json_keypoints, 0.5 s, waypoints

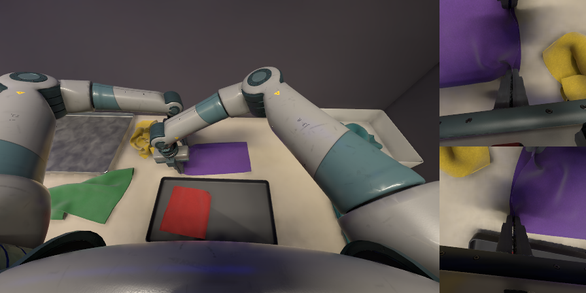R 442 192 14, 1 -4 -100, 10 -99 4, 4. L 579 192 29, 0 0 -100, -10 100 0, 2. Base. Camera 127 5 676, 56 2 -82, 3 -100 0
{"right": {"points": [441.2, 197.1, 133.4, 441.3, 203.7, 13.0, 443.6, 180.3, 14.1]}, "left": {"points": [578.8, 192.2, 148.9, 578.1, 202.8, 28.9, 580.2, 181.1, 29.0]}, "base": [0.0, 0.0, 0.000]}

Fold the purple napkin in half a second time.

{"right": {"points": [442.6, 192.6, 130.4, 442.5, 199.2, 10.0, 444.8, 175.5, 11.1]}, "left": {"points": [579.4, 192.3, 148.7, 578.5, 203.4, 28.7, 580.7, 180.7, 28.8]}, "base": [-0.1, 0.0, 0.000]}
